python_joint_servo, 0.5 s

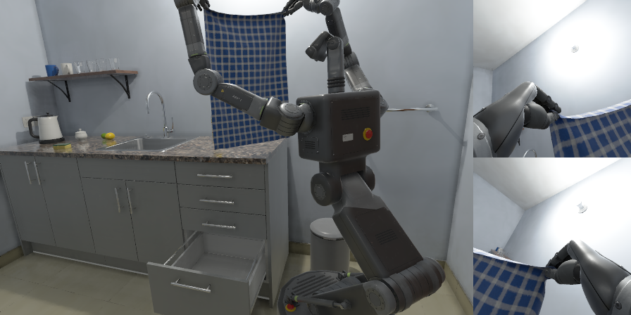R joints 133 19 -42 81 48 -79 49, 429 -56 1601, 80 42 -42, 47 0 88, 0, tips 15 41 125, 20 53 126, 4 48 126, -12 47 122, -28 49 109. L joints 129 45 -28 58 88 -74 10, 430 356 1603, 66 -67 -35, -47 0 -88, 0, tips 15 -41 124, 26 -48 125, 5 -48 126, -13 -47 122, -28 -49 109. Torso joints 252. Camera -811 829 1250, 88 -41 -24, -43 -90 -6
right.servo_j([2.324, 0.337, -0.731, 1.417, 0.835, -1.383, 0.858])
right.gripper.move(0.000)
right.move_thumb(0.015, 0.041, 0.125)
right.move_index(0.020, 0.053, 0.126)
right.move_middle(0.004, 0.048, 0.126)
right.move_ring(-0.012, 0.047, 0.122)
right.move_little(-0.028, 0.049, 0.109)
left.servo_j([2.259, 0.793, -0.489, 1.008, 1.530, -1.283, 0.179])
left.gripper.move(0.000)
left.move_thumb(0.015, -0.041, 0.124)
left.move_index(0.026, -0.048, 0.125)
left.move_middle(0.005, -0.048, 0.126)
left.move_ring(-0.013, -0.047, 0.122)
left.move_little(-0.028, -0.049, 0.109)
torso.move(0.252)

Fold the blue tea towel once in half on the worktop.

right.servo_j([2.276, 0.354, -0.735, 1.461, 0.817, -1.366, 0.872])
right.move_thumb(0.018, 0.066, 0.115)
right.move_index(0.020, 0.038, 0.120)
right.move_middle(0.005, 0.041, 0.122)
left.servo_j([2.196, 0.810, -0.472, 1.050, 1.541, -1.256, 0.174])
left.move_thumb(0.018, -0.064, 0.115)
left.move_index(0.020, -0.038, 0.120)
left.move_middle(0.005, -0.041, 0.122)
